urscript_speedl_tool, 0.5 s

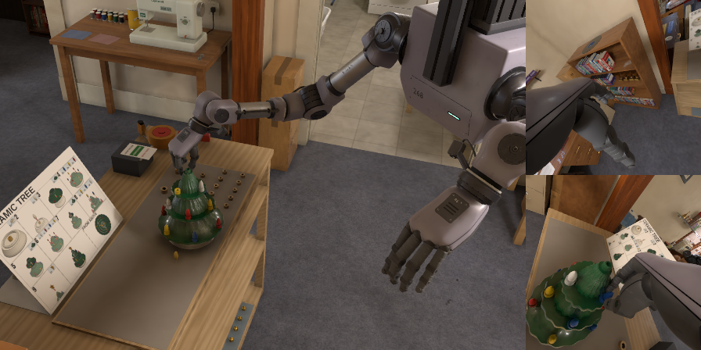R -201 997 1337, -1 100 1, -79 0 -61, 3, tips 14 33 124, 21 57 126, 5 45 63, -12 43 55, -28 40 51. L 275 617 610, 0 100 0, 88 0 48, 96, tips 15 12 123, 26 -105 124, 5 -106 125, -16 -106 122, -40 -102 103. Base. Camera 2083, 2 60 80, 100 -4 0

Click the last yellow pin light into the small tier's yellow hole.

speedl(in_tool([0.000, 0.000, 0.000, 0.00, 0.00, 0.00]), a=5) # right
rq_move(214) # right
set_thumb([0.002, -0.013, 0.000]) # right
set_index([0.002, 0.020, 0.000]) # right
set_middle([0.000, 0.000, 0.012]) # right
set_ring([0.000, -0.005, 0.014]) # right
set_little([0.002, -0.005, 0.009]) # right
speedl(in_tool([0.000, 0.000, 0.000, 0.00, 0.00, 0.00]), a=5) # left
rq_move(0) # left
set_thumb([0.000, 0.000, 0.000]) # left
set_index([0.000, 0.000, 0.000]) # left
set_middle([0.000, 0.000, 0.000]) # left
set_ring([0.000, 0.000, 0.000]) # left
set_little([0.000, 0.000, 0.000]) # left
set_base([0.000, 0.000, 0.000])
